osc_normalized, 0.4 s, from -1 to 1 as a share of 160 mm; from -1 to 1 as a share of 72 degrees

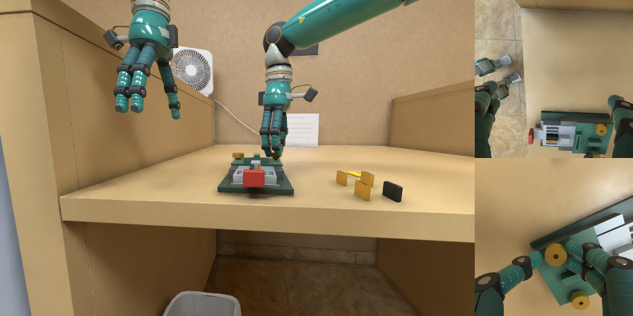R 580 -257 919, 0 0 -100, -67 74 0, 28, tips 0 -23 145, 12 22 146, -12 22 147. L 561 -4 1001, 0 0 -100, 90 -43 0, 126, tips 0 75 145, 12 -74 147, -12 -74 147. Head -18 8. Camera 183 -29 962, 94 -31 -14, -31 -95 0

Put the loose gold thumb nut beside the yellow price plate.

[-0.008, -0.004, -0.009, -0.001, -0.001, -0.612, 0.55, 0.000, 0.000, 0.000, 0.000, 0.000, 0.000, 0.000, 0.000, 0.000, 0.000, 0.000, 0.000, 0.000, 0.000, 0.000, -1.00, 0.000, 0.000, 0.000, 0.000, 0.000, 0.000, 0.000, 0.000, 0.000, 0.000, 0.000]
